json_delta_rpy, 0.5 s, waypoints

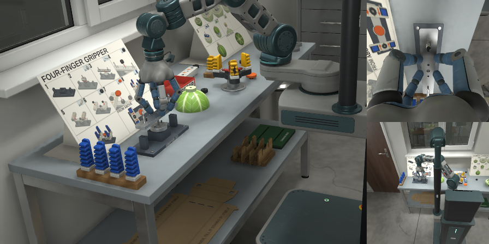R 459 412 105, 0 2 -100, -71 70 1, 41, tips 0 -29 155, 32 0 155, 0 31 156, -29 0 156. Base. Camera -386 1677 706, 47 -79 -40, -87 -48 -9

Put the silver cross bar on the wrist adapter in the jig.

{"arm": {"position": {"x": 0.2, "y": 0.1, "z": -29.1}, "rotation": {"roll": 0.1, "pitch": 0.0, "yaw": 0.0}, "grip": 0.16, "thumb": {"thumb_x": 0.0, "thumb_y": 22.1, "thumb_z": -11.5}, "index": {"index_x": -38.0, "index_y": 0.0, "index_z": -21.5}, "middle": {"middle_x": 0.0, "middle_y": -39.0, "middle_z": -23.6}, "ring": {"ring_x": 37.4, "ring_y": 0.0, "ring_z": -23.1}}, "base": {"forward": 0.2, "left": 0.0, "turn_left": 0.0}}
